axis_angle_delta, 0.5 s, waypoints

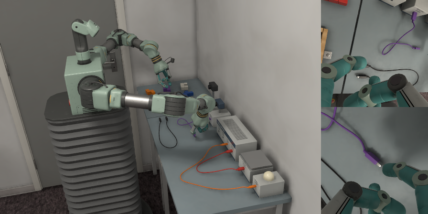R 549 -84 61, -8 46 -88, 15 -87 -47, 31, tips 0 29 103, 18 11 147, -18 11 146. L 479 237 205, 35 -31 -88, 65 -60 47, 31, tips 0 -28 102, 18 -11 147, -18 -10 147. Base. Camera 123 -1620 1033, 14 88 -46, 98 -19 -7

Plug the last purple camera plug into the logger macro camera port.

right position: -0.3 3.3 -4.0; rotation: -0.01 0.08 -1.00 2.6; gripper: 3.1; index: 0.0 0.0 0.0; middle: -0.1 0.0 0.0
left position: 0.0 0.0 0.0; rotation: -0.08 0.12 0.99 0.5; gripper: 3.1; thumb: 0.0 0.0 0.0; index: 0.0 0.0 0.0; middle: -0.1 0.0 0.0
base: 0.0 0.0 0.0
